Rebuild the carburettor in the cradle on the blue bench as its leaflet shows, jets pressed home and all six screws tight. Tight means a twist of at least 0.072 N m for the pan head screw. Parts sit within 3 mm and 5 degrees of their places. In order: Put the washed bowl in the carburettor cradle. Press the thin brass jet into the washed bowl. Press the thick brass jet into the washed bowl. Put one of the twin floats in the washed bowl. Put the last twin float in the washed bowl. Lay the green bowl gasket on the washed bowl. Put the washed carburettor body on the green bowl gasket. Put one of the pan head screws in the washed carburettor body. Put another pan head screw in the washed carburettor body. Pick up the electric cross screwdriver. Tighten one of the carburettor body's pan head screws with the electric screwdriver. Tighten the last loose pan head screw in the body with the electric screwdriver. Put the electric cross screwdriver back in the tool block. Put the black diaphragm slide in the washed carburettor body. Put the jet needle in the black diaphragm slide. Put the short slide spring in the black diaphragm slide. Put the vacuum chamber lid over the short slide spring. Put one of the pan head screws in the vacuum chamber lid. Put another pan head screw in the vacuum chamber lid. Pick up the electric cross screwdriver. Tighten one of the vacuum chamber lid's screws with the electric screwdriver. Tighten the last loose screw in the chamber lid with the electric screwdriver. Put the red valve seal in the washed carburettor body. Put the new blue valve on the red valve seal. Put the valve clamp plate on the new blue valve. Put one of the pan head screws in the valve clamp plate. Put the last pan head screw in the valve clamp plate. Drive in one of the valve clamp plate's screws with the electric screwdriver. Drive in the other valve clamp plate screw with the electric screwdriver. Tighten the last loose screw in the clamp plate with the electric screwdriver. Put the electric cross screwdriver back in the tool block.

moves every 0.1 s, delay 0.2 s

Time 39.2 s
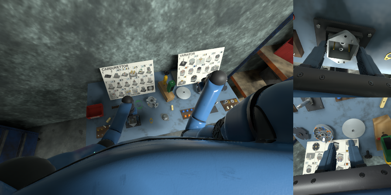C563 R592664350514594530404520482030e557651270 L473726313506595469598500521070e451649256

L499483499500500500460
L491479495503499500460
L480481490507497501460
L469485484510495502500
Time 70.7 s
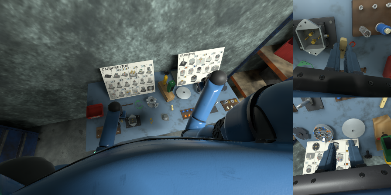C563 R592664350514594530404520482030e557651270 L456715313499600500400499498015e446652235

L526502498500488499500
L517509499500492499500
L509513500500496500500
L503509500
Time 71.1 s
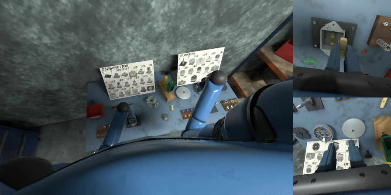C563 R592664350514594530404520482030e557651270 L467716313500600500402499481015e446652236

hold
hold
hold
L500503500501500499500
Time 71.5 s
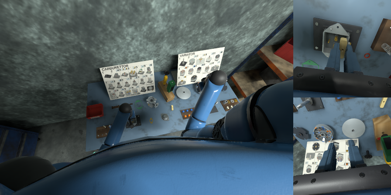C563 R592664350514594530404520482030e557651270 L468719313499600499402499478015e446652237

L500505501
L500505500
L500503500
L500503500
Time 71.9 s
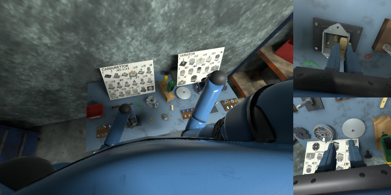C563 R592664350514594530404520482030e557651270 L468721313500600500402500478015e446652237

L500503500
L500502499
L500502499
hold
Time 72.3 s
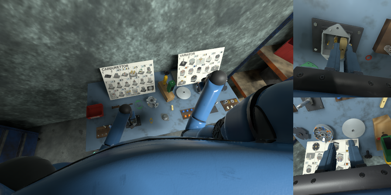C563 R592664350514594530404520482030e557651270 L468722313500600500402500478015e446652237

hold
hold
L500500500500499500515
L500500500500499500504
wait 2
